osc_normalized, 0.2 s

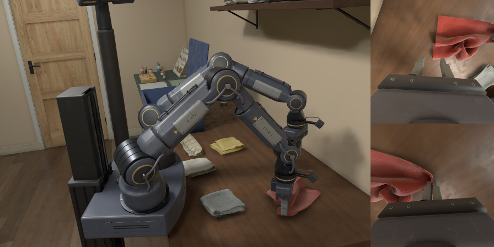R 521 -88 29, 0 0 -100, -34 -94 0, 3. L 611 130 129, 0 0 -100, -64 -77 0, 41. Base. Camera 280 -1063 711, -7 94 -33, 100 5 -8

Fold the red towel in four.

[0.002, -0.020, 0.013, 0.000, 0.000, 0.137, 0.98, 0.030, -0.064, -0.025, 0.000, 0.000, 0.000, 0.26, 0.000, 0.000, 0.000]
